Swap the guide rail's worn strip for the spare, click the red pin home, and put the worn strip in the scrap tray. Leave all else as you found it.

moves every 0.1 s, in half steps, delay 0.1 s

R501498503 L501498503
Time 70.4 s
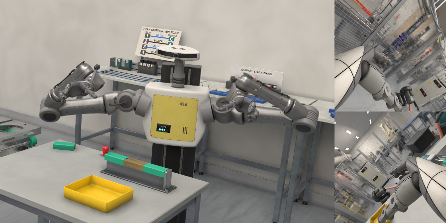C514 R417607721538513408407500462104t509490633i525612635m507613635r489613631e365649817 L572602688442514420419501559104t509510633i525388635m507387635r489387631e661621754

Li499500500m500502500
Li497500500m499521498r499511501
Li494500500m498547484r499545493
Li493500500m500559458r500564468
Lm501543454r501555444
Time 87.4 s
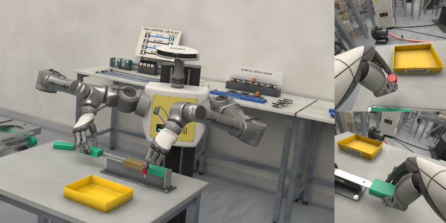C514 R433657703534592481450500413032t515526634i526574635m507574635r489545563e367609797 L492648646459591507516500599010t515468634i516432635m507451567r489453560e593625706

R485544511t503530490r500501498 Lt500478493
R496544505t503530490r500501499 Lt500478493
R502536501t502523494i498487497m499489496 Lt500478493
R504522502t501508498i499496499m500496499 Lt500478493
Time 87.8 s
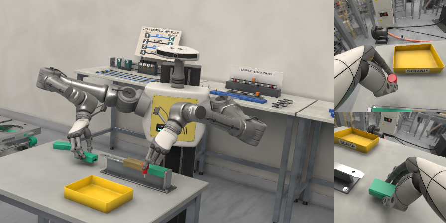C514 R428666705534592481450500413032t515526634i526574635m507574635r489546560e366609802 L492649646459591507516500599010t515468634i516432635m507451567r489453560e593625706

R504512502t500499500i500501500m500501500r500499501 Lt500478493
Lt500478493
Ri500501500m500501500 Lt500478493
Rt500500499i500501500m500501500 Lt500478493
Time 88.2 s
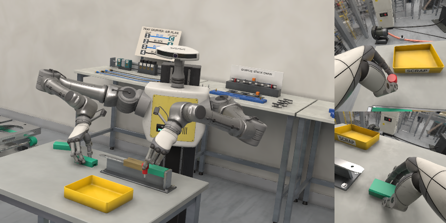C514 R428669705534592481450500413036t514523634i526575636m507576635r489545561e366610801 L491649646459591507516500599010t515468634i516432635m507451567r489453560e593625706

Rt500498500i500503500m500503500 Lt499478493
Rt499494500i500507500m500507500r500499503 Lt499478493
R501498503t499492500i500509500m500509500r500499506 Lt499478493
Rr500499506 Lt499478493
Rm499504500r500499506 Lt499478493
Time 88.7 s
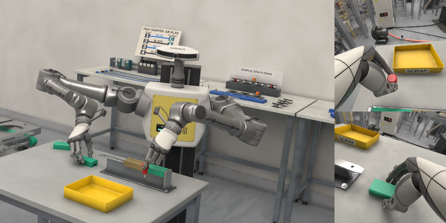C514 R428669705534592481450500413048t513519634i526582636m508583635r489544564e366610801 L492649646459591507516500599010t515468634i516432635m507451567r489453560e593625706

Rr500499504 Lt499478493
Rr500500503 Lt499478493
R504486502i499501500 Lt499478493
R504468502r500500501e503486497 Lt499478493
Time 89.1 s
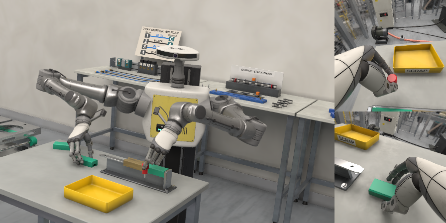C514 R428669705534592481450500413055t513515634i526586636m507586635r489543570e366610801 L491649646459591507516500599010t515468634i516432635m507451567r489453560e593625706

R504444502 Lt499478493
R507424499 Lt499478493
R528424486 Lt499478493
R556436469 Lt499478493
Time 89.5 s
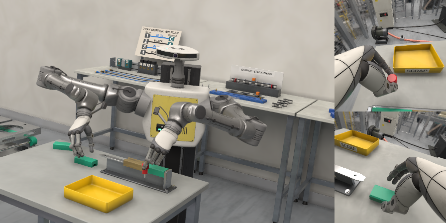C514 R429659705533592481450500414055t513515634i525586636m507587635r489543571e367606802 L492649646459591507516500599010t515468634i516432635m507451567r489453560e593625706

R579462455 Lt499478493
R588484450 Lt499478493
R591492449 Lt499478493
R593494450498500499500 Lt499478493
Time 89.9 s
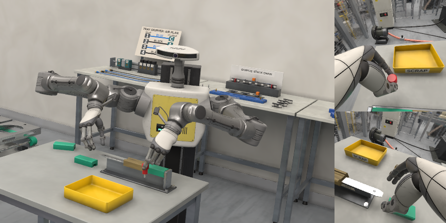C514 R443650696534592481450501413055t513515634i525586636m507587635r489543571e370611782 L492649646459591507516500599010t515468634i516432635m507451567r489453560e593625706

R592494452 Lt499478493
R592494452 Lt499478492
R590498451 Lt499478492
R585502453t500501501i500499500m500499500 Lt499478493
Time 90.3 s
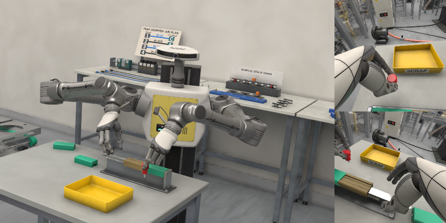C514 R462649685534592481450501413055t513515634i525586636m507587635r489543571e382615758 L491649646459591507516500599010t515468634i516432635m507451567r489453560e593625706

R573514461t501504501i500495500m500495500 Lt499478493
R558526470t501505500 Lt498478493
R538532481t501505500i500495500m500495500 Lt498478493
R524528488t501504500i500494500m500495500 Lt498478493
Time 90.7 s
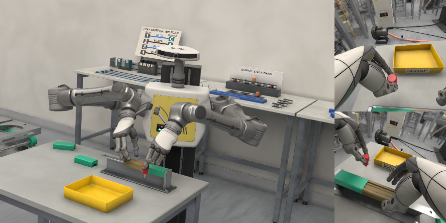C514 R478653676534592481450501413048t513518634i525583636m507583635r489543571e394618743 L492649646459591507516500599010t515468634i516432635m507451567r489453560e593625706

R513518495t501504500i500494500m500495500 Lt498478493
Rt501504500i500494500m500495500 Lt498478493
Rt501504500i500494500m500495500 Lt498478493
Rt501504500i500497500m500495500 Lt498478493
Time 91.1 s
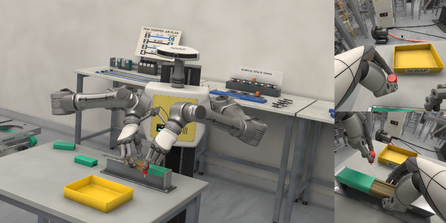C514 R481657674534592481450500413037t514523634i525576636m506577635r489543571e397621740 L492649646459591507516500599010t515468634i516432635m507451567r489453560e593625706

Rt500502499i500497499m500499499 Lt498478493
Rt501514497i499492498m500494498r500500498 Lt498478493
Rt502526493i499486496m500489495r500500497 Lt498478493
R492498510t503531490i498483495m500485494r500500497 Lt498478493
R478498517t503530491r500500497 Lt498478493
R455496529t503530490i498482495m499485495r500500497 Lt498478493
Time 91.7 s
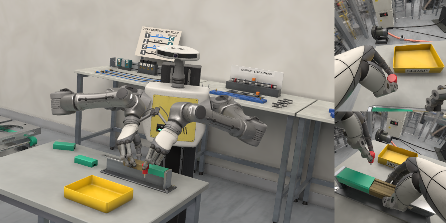C514 R480657675534592481450500414032t515526634i526574636m507574635r489543569e396621741 L492649646459591507516500599010t515468634i516432635m507451567r489453560e593625706

R435496542t503530490r500500497 Lt498478493
R422498547t503530490r500501497 Lt498478493
R418498550t503530491r500501497 Lt498478493
R418498550t503530491r500501497 Lt498478493
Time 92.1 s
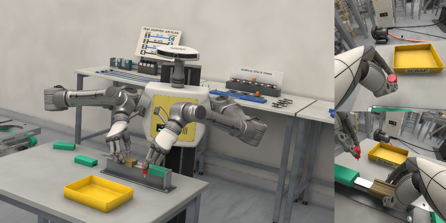C514 R468657682534592480450500414032t515526634i526574636m507574635r489544565e385620753 L492649646459591507516500599010t515468634i516432635m507451567r489453560e593625706

R418496550t503530490r500501497 Lt498478493
R418498550t503531490 Lt498478493
R420498551t503531490r500501498 Lt498478493
R423498550t503531490r500502499 Lt498478493
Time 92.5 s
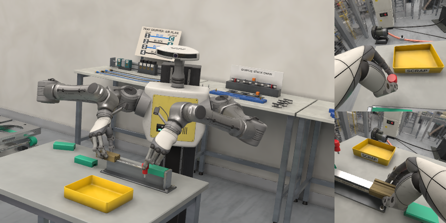C514 R450657692534592480450500414032t514526634i526574636m507574635r489545561e373616773 L492649646459591507516500599010t515468634i516432635m507451567r489453560e593625706

R427496545t503531490 Lt498478493
R434496538t503530490 Lt498478493
R445498527t503531490 Lt497478493
R449502498t503531490 Lt497478493
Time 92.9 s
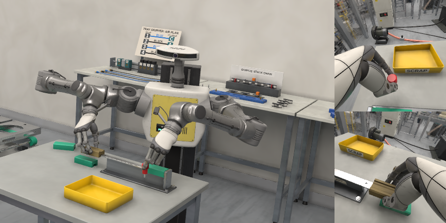C514 R434657702534592480450500413032t514526634i526574636m507574635r489547560e367609795 L491648646459591507516500599010t515468634i516432635m507451567r489453560e593625706

R449504466t503531490 Lt497478493i504520493
R449508440t503531490e502512475 Lt497478493
R455512427t503531490e502522458 Lt497478493
R466522436498502499500t503531490e503528456 Lt497478493
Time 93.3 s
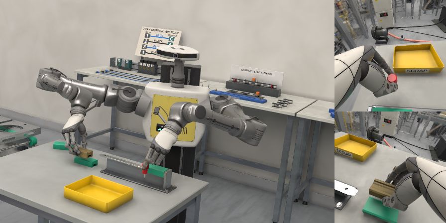C514 R423658696534592481450501413032t514526634i526574636m507574635r489547560e367609799 L492649646459591507516500599010t515468634i518432635m507451567r489453560e593625706

R480536459t503531490e500532468 Lt497478493
R491540481t503531490 Lt497478493
R498536495t503526492i498485496m499488496 Lt498478493
R502526501t501511498i499494499m500495499 Lt498478493
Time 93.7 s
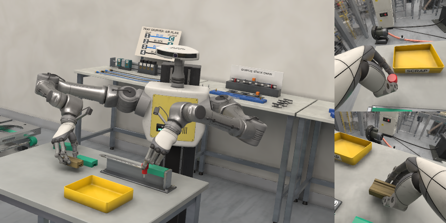C514 R417665686535592481450501414032t514526634i526574636m507574635r489547560e367614793 L491649646459591507516500599010t515468634i518432635m507451567r489453560e593625706

R504514502t500499500i500501500m501500500 Lt498478493
Rm500501500 Lt498478493
Ri500501500 Lt498478493
Rt500500499i500501500m499501500 Lt498478493
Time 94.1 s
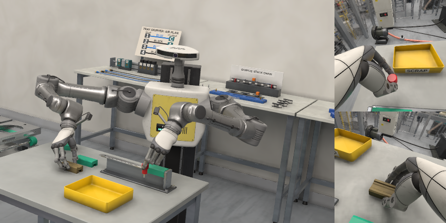C514 R417669686535592480449500414036t514523634i526575636m507575636r489547560e367616792 L492649646459591507516500599010t515468634i518432635m507451567r489453560e593625706

Rt500499500i500502500m500502500 Lt498478493
Rt499495500i500507500m500506500r500499502 Lt498478493
Rt499492500i500509500m500509500r500498506 Lt498478493
Ri499508500m500508500r500497507 Lt498478493
Rr500498507 Lt498478493
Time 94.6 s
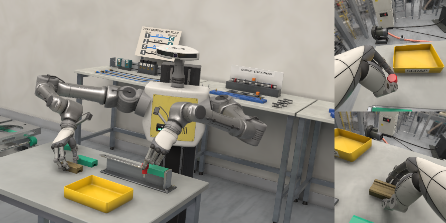C514 R417669686535592480449500414046t513519634i526582636m507581636r489546562e367616792 L492649646459591507516500599010t515468634i518432635m507451567r489453560e593625706

Rt500499500r500499505 Lt499478493
Lt499478493
Rr500500502 Lt499478493
Lt499478493
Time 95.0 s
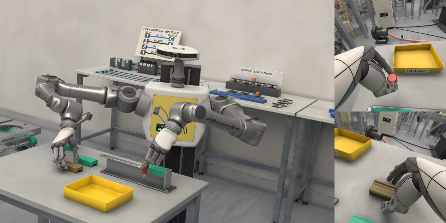C514 R417669686535592480449500414055t513515634i525586636m507586636r489544570e367616792 L491649646459591507516500599010t515468634i518432635m507451567r489453560e593625706

R503482503 Lt499478493
R502464505 Lt499478493
R500438511500498504500 Lt499478493
R495422522502494510500 Lt499478493
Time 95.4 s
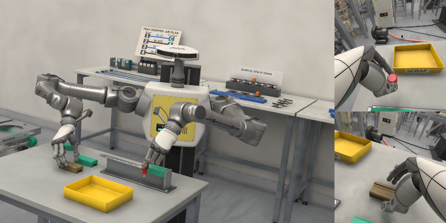C514 R417665686534592480449500414054t513515634i525586636m507586636r489544571e367614793 L491649646459591507516500599010t515468634i518432635m507451567r489453560e593625706

R491442548506488518500 Lt499478493
R486472570508482527500 Lt499478493
R483492582511478531500 Lt499478493
R482498586511478531500 Lt500478493
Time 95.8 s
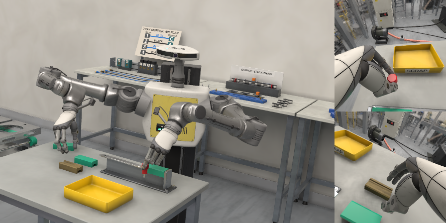C514 R414655697521597487458497409054t513515634i525586636m507586636r489544571e367607800 L492649646459591507516500599010t515468634i518432635m507451567r489453560e593625706

R482498586510478532500 Lt500478493
R482498584510478532500 Lt500478493
R482498584512480533500 Lt500478493
R482500586513480531500 Lt500478493
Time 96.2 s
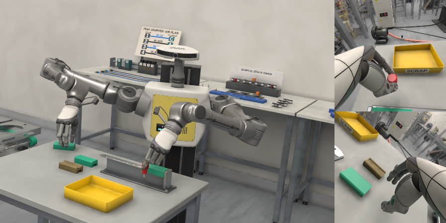C514 R408655715500600495474495404054t513515634i525586636m507586636r489544571e368599814 L492649646459591507516500599010t515468634i518432635m507451567r489453560e593625706

R482500586511478531500 Lt500478493
R482500586511478531500 Lt500478493
R481510587510482528500e530466573 Lt500478493
R481522587508486523500 Lt500478493
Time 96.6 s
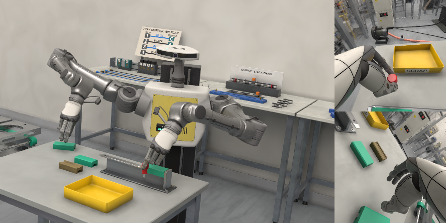C514 R403655733477597500490498401054t513515634i525586636m507586636r489544571e373589830 L491648646459591507516500599010t515468634i518432635m507451567r489453560e593625706

R484526569505492513500 L502498501t500478493
R490524546 Lt500478493
R495516522 Lt501478493
Lt501478493
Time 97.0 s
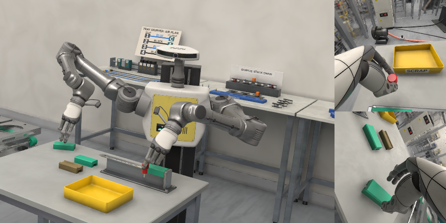C514 R399661746469595501495500400054t513515634i525586636m507586636r489544571e380583844 L492648646459591507516500599010t515468634i518432635m507451567r489453560e593625706

R501498503 Lt501478493
Lt501478493
R501498503t500501501i500498500m500498500 Lt501478493i501519493
R499512502t501505501i500495500m500495500 Lt501478493
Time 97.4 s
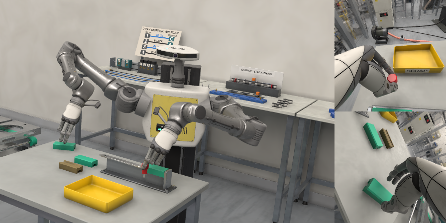C514 R399661746469595502495500400054t513515634i525586636m507586636r489544571e381583844 L491649646459591507516500599010t516468634i518432635m507451567r489453560e593625706

R499528502t501505500i500495500m500495500 Lt501478493
R499534502t501505500i500494500m500495500 Lt501478492
R501534503t501505500i500493500m500495500 Lt501478492
R503522503t501504500i500493500m500494500 Lt501478492
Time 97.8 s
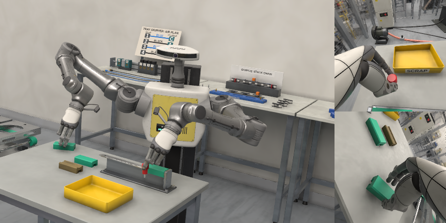C514 R399667746469595502495500400043t514521634i525579636m507580636r489544571e380583842 L491649646459591507516500599010t516468634i516432635m507451567r489453560e593625706

Rt501505500i500493500m500494500 Lt501478493i504520493
Rt501505500m500494500 Lt501479493
Rt500501500i500499500m500494500 Lt501479493
Rt501511498i499493498m500495498r500500499 Lt500479493
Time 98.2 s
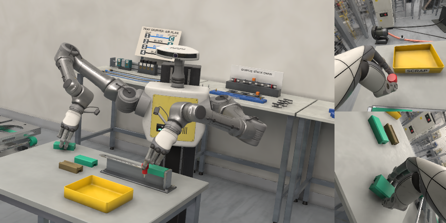C514 R399669746469595502495500400035t514523635i526574636m507574636r489544571e379584841 L492648646459591507516500599010t516467634i518432635m507451567r489453560e593625706

Rt502523494i499487496m500491496r500500497 Lt501479493
R502496501t504534489i498483495m499487494 Lt501479493
R502482501t503533489r500500497 Lt501479493
R503464499t503533489i498482495m499485494r500500497 Lt501479493
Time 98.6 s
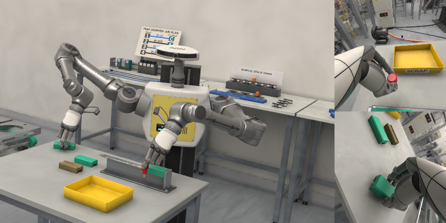C514 R399669746469595502495500400032t514525634i526573636m507573635r489544568e379584841 L491649646459591507516500599010t516467634i518432635m507451567r489453560e593625706

R511444489499504502500t503533489r500500497 Lt501479493
R524434473500508500500t503532489r500501497 Lt501479493
R541454448500516500500t503533489r500501497 Lt501479493
R558480424500524500500t503533489i497482494r500501497 Lt501479493
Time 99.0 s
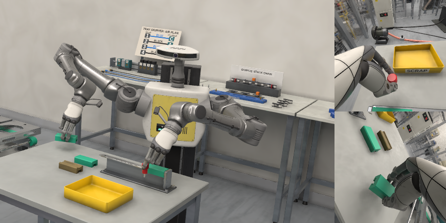C514 R402658742469595503490500400032t514525634i526573636m507573635r489544565e378584840 L492648646459591506516500599010t516467634i518432635m507451567r489453560e593625706

R566496410500528500500t503533489r500501497 Lt501479493
R568500409499528502500t503533489e471608278 Lt502479493
R572498411499528502500t503533489r500501498 Lt502479493
R575496414499528502500t503533489r500501499 Lt502479493
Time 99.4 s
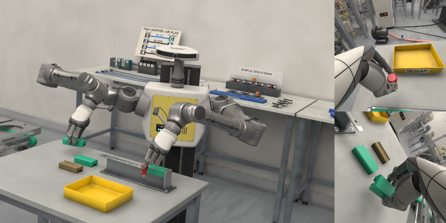C514 R415657724471595509471500404032t514525634i526573636m507573635r489546561e367604802 L491649646459591507516500599010t516467634i518432635m507451567r489453560e592625705

R571498417501526503500t503533489e553530331 Lt502479493
R564500420500524504500t503533489e564492362 Lt502479493
R550498438498520504500t503533489e555478404 Lt502479493
R535498458497514501500t503533489e540478441 Lt502479493
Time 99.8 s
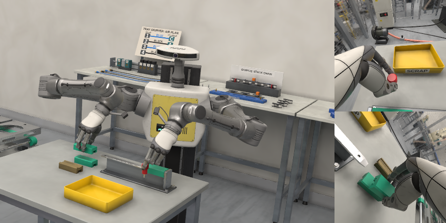C514 R429657707473595515453501412032t514525634i526573636m507573635r489546560e377610767 L492649646459591507516500599010t516467634i518432635m507451567r489453560e593625706

R517498479t503533489e523486471 Lt502479493
Rt503533489 Lt502479493
Rt503533489 Lt502479493
Rt503533489 Lt502479493
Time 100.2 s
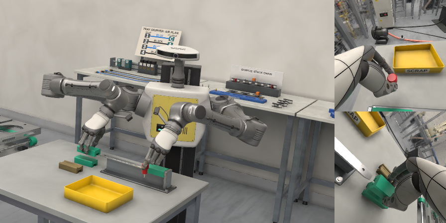C514 R432657703473595516449500414032t514525634i526573636m507573635r489546560e382607759 L492649646459591507516500599010t516467634i518432635m507451567r489453560e593625706

R504496502t503533489 Lt502479493
R507496499498502499500t503533489 Lt502479493
R512498496496504498500t503533489e509494489 Lt502479493
R518498492t503533489e513488484 Lt503479493
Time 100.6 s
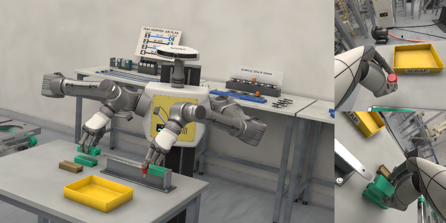C514 R432657702474595515449500414032t514525634i526573636m507573635r489546560e383607759 L492649646459591507516500599010t516467634i518432635m507451567r489453560e593625706

R524496490t503533489e517488479 Lt503479493
R526498489t503533489e520484478 Lt503479493
R527498487t503533489e525478476 Lt503479493
R533496483t503533489e532476470 Lt503479493
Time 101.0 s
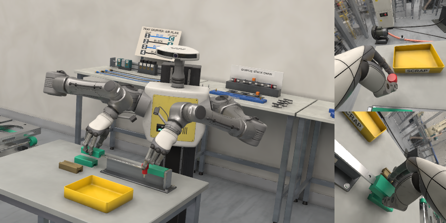C514 R437657700474596515448499415032t514525634i526573636m507573635r489546560e386604756 L492649646459591507516500599010t516467634i518432635m507451567r489453560e593625706

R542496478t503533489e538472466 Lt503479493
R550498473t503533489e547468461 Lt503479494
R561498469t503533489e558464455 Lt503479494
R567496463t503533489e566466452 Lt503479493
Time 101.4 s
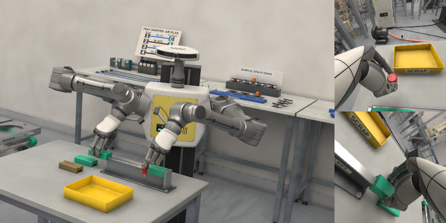C514 R446657694474596515448500415032t514525634i526573636m507573635r489546560e394597749 L492649646459591507516500599010t516467634i518432635m507451567r489453560e593625706

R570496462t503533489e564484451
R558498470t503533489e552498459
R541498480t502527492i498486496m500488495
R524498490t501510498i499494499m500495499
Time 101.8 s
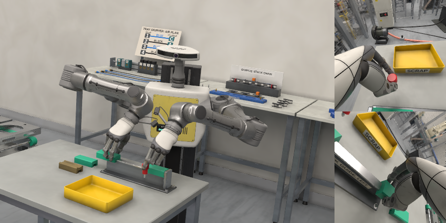C514 R459657687474595515448500415032t514525634i526572636m507573635r489546560e407593739 L492649646459591507516500599010t516467634i518431635m507451567r489453560e593625706

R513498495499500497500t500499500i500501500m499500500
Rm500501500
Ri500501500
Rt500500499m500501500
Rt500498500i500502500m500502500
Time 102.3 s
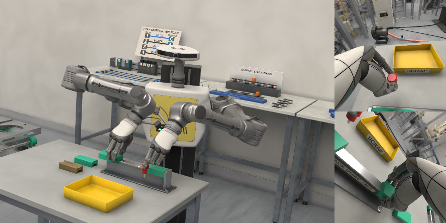C514 R461657685475596515448500415036t514522634i526574636m507575636r489546560e410593737 L492649646459591507516500599010t516467634i518431635m507451567r489453560e593625706

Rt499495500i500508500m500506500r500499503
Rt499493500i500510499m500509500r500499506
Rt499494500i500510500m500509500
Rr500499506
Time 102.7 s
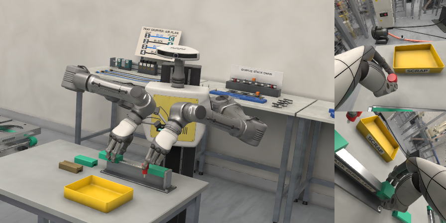C514 R461657685475596515448500415047t513518634i526581636m507581636r489545563e410593737 L492649646459591507516500599010t516467634i518431635m507451567r489453560e593625706

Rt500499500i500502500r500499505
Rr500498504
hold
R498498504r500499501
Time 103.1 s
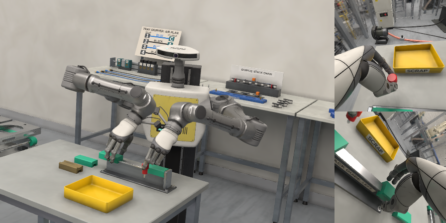C514 R461657685475596515448500415055t513515634i526586636m507586636r489544570e410593737 L492649646459591507516500599010t516467634i518431635m507451567r489453560e593625706

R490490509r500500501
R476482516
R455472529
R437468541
